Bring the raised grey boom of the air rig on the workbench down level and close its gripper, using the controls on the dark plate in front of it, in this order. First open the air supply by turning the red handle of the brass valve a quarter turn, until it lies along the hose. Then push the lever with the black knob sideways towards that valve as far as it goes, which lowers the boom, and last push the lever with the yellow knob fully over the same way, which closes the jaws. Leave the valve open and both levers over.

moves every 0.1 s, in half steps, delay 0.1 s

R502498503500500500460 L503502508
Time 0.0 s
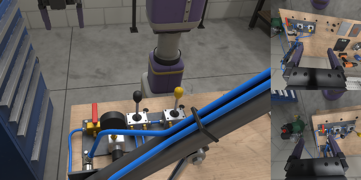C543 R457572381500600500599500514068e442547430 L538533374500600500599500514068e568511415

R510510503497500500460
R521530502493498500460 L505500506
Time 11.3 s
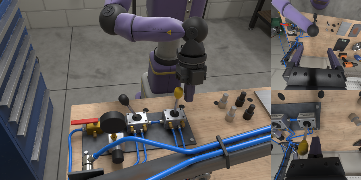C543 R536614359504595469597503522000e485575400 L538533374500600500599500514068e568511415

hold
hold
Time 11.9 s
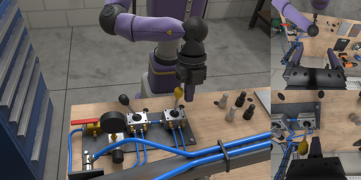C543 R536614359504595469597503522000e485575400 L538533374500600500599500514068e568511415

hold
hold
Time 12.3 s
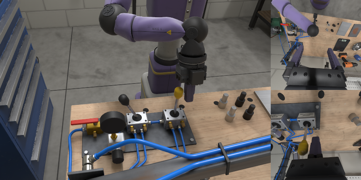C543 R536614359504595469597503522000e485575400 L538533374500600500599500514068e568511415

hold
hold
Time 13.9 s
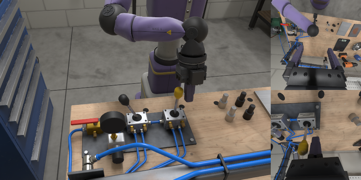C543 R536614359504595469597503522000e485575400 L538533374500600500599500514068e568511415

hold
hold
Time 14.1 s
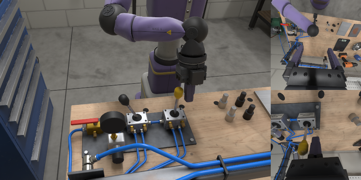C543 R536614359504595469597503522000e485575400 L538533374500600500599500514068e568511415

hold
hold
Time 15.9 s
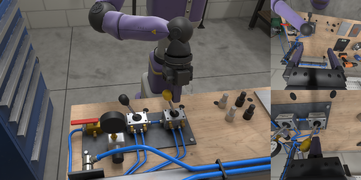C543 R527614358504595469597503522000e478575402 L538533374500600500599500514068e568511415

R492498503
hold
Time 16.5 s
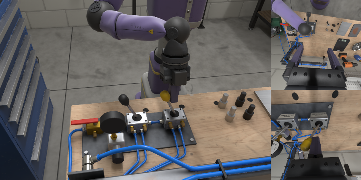C543 R526614358505595469597503522000e476575403 L539533374500600500599500514068e568511415

R504480512e504488492
R510460523500504500540
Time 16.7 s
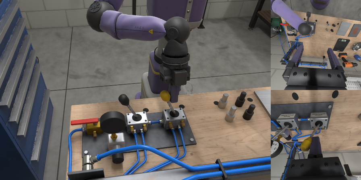C543 R526614359504595469597503522000e476575403 L539533374500600500599500514068e568511415

R510446533503514500540
R509438538507524500540
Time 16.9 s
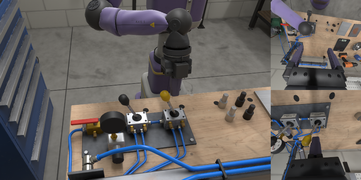C543 R527609361504595469598502520000e476573402 L538533374500600500599500514068e568511415

R504436545509530498540e507470482
R499436548509534498540e498456481
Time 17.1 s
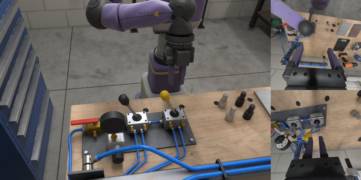C543 R527602365501596472600501510024e477571401 L538533374500600500599500514068e568511415

R494438549509534498537e497450482
R493440548509532498500e499450486
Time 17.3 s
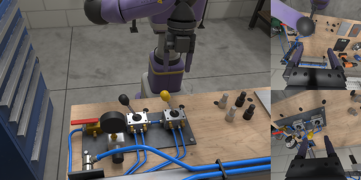C543 R526593372498597475600500494060e476564398 L538533374500600500599500514068e568511415

R496448541507526500500e499454488
R497458532506520501500e500462490
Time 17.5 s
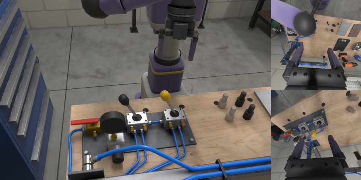C543 R526589375497597477599500486068e476561398 L538533374500600500599500514068e568511415

R499476518e499478496
hold
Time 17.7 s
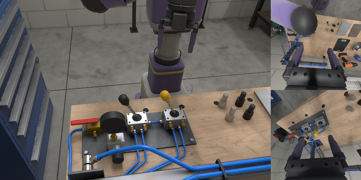C543 R525585378495598479598500480068e476557397 L538533374500600500599500514068e567512415

hold
hold
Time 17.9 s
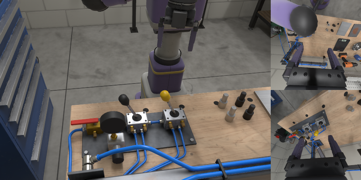C543 R525585378495598480598501480068e476556397 L538533374500600500599500514068e568511415

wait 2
R504498505
R505496506
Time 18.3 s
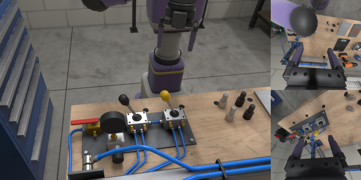C543 R525585378495598480598501480068e476556397 L538533374500600500599500514068e568511415

hold
hold
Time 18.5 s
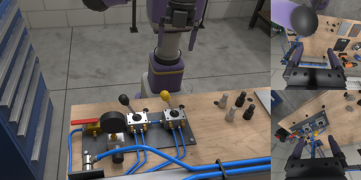C543 R526584378495598480598501480068e476556396 L538533374500600500599500514068e568511415

hold
hold
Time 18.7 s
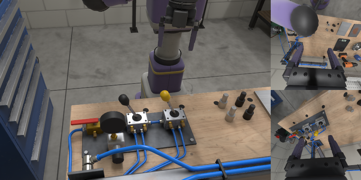C543 R526584378495598480598501480068e476556396 L538533374500600500599500514068e568511415

hold
hold
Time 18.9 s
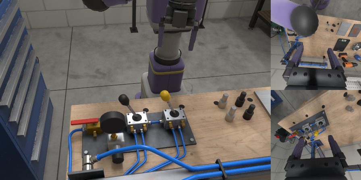C543 R526584378495598480598501480068e476556396 L538533374500600500599500514068e568511415

hold
hold
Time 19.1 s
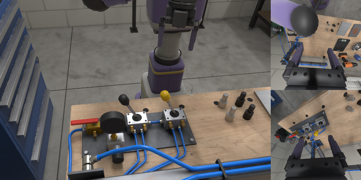C543 R526584378495598480598501480068e476556396 L538533374500600500599500514068e568511415

hold
hold
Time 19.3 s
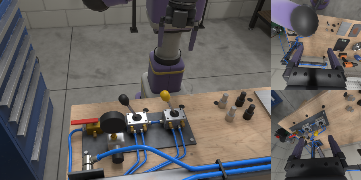C543 R526584378495598480598501480068e476556396 L538533374500600500599500514068e568511415

done
